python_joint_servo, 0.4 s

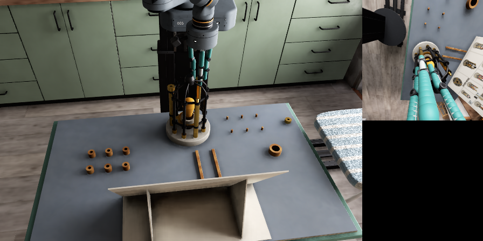R joints 44 -78 20 136 -7 28 -123, 388 35 220, 0 0 -100, 49 87 0, 31. Torso joints 880. Base. Camera 1279 -61 863, -72 3 -69, 3 100 1
arm.servo_j([0.766, -1.360, 0.352, 2.373, -0.131, 0.482, -2.154])
arm.gripper.move(0.031)
torso.move(0.880)
base.move(0.000, 0.000, 0.000)

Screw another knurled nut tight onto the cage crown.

arm.servo_j([0.753, -1.350, 0.351, 2.375, -0.140, 0.485, -2.823])
arm.gripper.move(0.019)
